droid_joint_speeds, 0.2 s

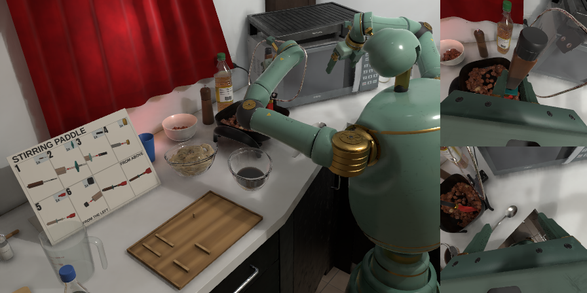R joints 127 46 -77 123 145 -136 -38, 441 -202 1194, 48 -12 -87, -26 -96 -1, 98. L joints 105 18 -71 94 80 -95 85, 623 -5 1187, 77 -26 -58, -32 -95 0, 26. Torso joints 289. Base. Camera -498 1089 1801, 69 -51 -51, -63 -77 -8

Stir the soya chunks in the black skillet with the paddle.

[0.00, 0.01, 0.00, 0.00, 0.00, 0.00, 0.00, 0.11, 0.21, -0.32, -0.25, -0.18, 0.08, -0.65, 1.02, 1.00, 0.000, 0.000, 0.000, 0.00]
